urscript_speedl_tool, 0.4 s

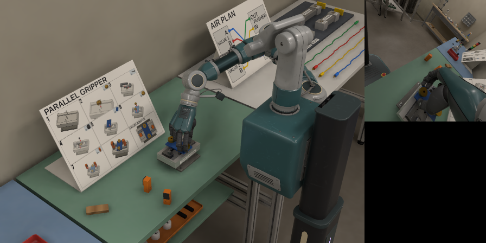R 11 1084 1366, -1 100 1, -37 1 -93, 33, tips 15 23 124, 24 71 125, 6 71 125, -10 40 66, -22 39 59. Base. Camera 1162, 0 59 81, 100 0 0

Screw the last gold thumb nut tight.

speedl(in_tool([-0.001, 0.001, 0.000, -0.03, -0.01, -1.98]), a=5)
rq_move(167)
set_thumb([0.000, 0.000, 0.000])
set_index([0.000, 0.000, 0.000])
set_middle([0.000, 0.000, 0.000])
set_ring([0.000, 0.000, 0.000])
set_little([0.000, 0.000, 0.000])
set_base([0.000, 0.000, 0.000])
